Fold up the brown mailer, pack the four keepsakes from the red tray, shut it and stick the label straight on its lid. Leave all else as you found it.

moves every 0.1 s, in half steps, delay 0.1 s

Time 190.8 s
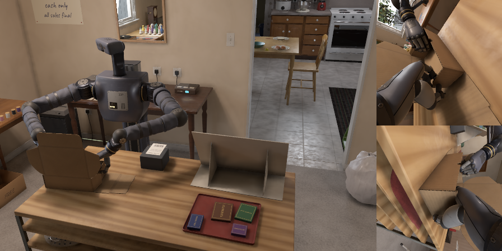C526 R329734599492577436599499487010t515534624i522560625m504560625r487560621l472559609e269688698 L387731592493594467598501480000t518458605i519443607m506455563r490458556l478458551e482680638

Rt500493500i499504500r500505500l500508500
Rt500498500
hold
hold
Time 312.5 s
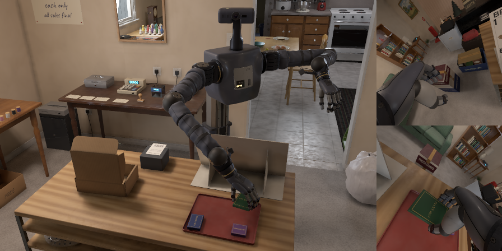C526 R549721521501600500591499459064t516508625i521587626m503586625r487585621l472584609e480638584 L659664619503599486479514597041t515481624i521425625m504425625r488424622l472423609e694627719

R501498503
hold
hold
R460492514500504500500
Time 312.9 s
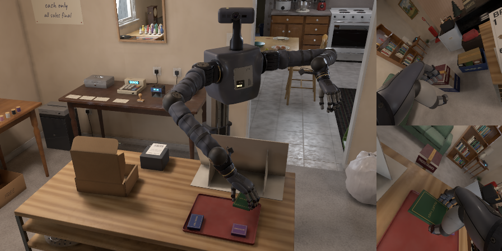C526 R549720522501600500591499459064t515508625i521587626m504587625r487586622l472584609e480638584 L659664619503599486479514597041t515481624i521425625m504425625r488424622l472423609e694627719

R416484528500508500500
R395480535500510500500
R397480539500510500500
R398480538500512500500
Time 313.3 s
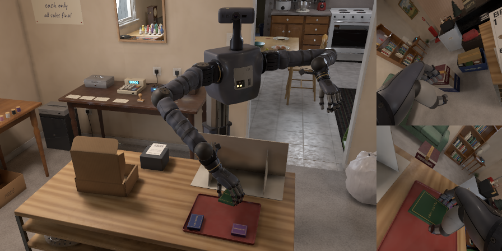C526 R532717527501600500589499453064t515508625i521587626m504587625r487586622l472584609e468635591 L659664619503599486479514597041t515481624i521425625m504425625r488424622l472423609e694627719

R399480536500512500500
R399482536500510500500
R397482535502510501500
R400482534503510499500
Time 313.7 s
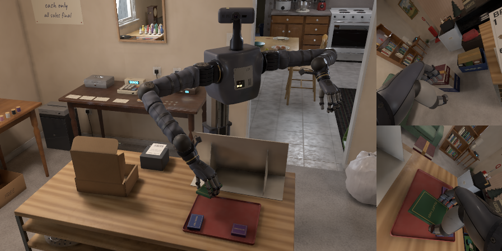C526 R510713535501600499584499446064t515508625i521587626m504587625r487586622l472584609e451633606 L659664619503599486479514597041t515481624i521425625m504425625r488424622l472423609e694627719

R403482534501512498500
R403482537500512500500
R403482541502514501500e461504580
R404486547502516501500e465508585
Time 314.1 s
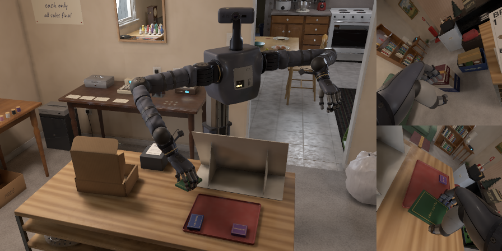C526 R489710543501600499579499439064t515508625i521587626m504587625r487586622l472584609e441632621 L659664619503599486479514597041t515481624i521425625m504425625r488424622l472423609e694627719

R407490553500518500500e468508587
R413494562500522500500e473500590
R419498571502524501500
R425498577502526501500
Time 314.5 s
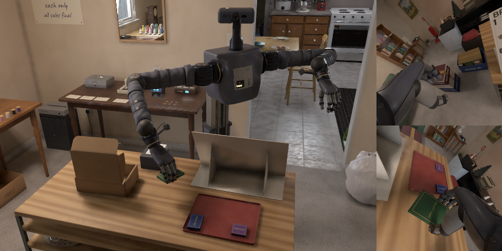C526 R470708555500600499569499428064t515508625i521587626m504587625r487586622l472584609e434633641 L659664619503599486479514597041t515481624i521425625m504425625r488424622l472423609e694627719

R428500582500528500500
R430502583500528500500
R430504583500528500500
R431504582501528498500
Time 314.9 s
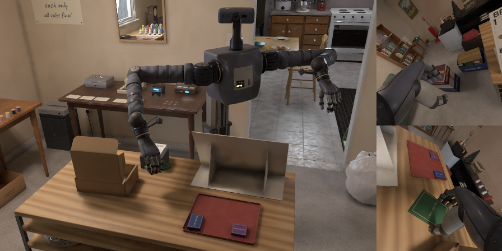C526 R454708573500600499553499415064t515508625i521587626m504587625r487586622l472584609e432630662 L659664619503599486479514597041t515481624i521425625m504425625r488424622l472423609e694628719

R430506580503530499500
R429506570502532501500
R430504559500534500500
R433504542500536500500
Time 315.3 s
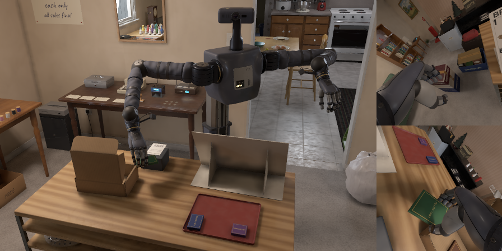C526 R439709589500600499532499405064t515508625i521587626m504587625r487586622l472584609e434627681 L659664619503599486479514597041t515481624i521425625m504425625r488424622l472423609e694627719

R439504527500538500500
R443504513502538501500
R445504507502536501500
R444506501500536500500
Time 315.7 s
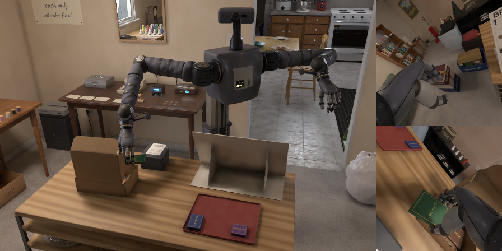C526 R426710594500600500505500400064t515508625i521587626m504587625r487586622l472584609e436623686 L659664619503599486479514597041t515481624i521425625m504425625r488424622l472423609e694627719

R441506499500536500500
R433506496500530500500t502535493i499480498m500489498r501494500
R427508490499520502500
R425510486499510502500
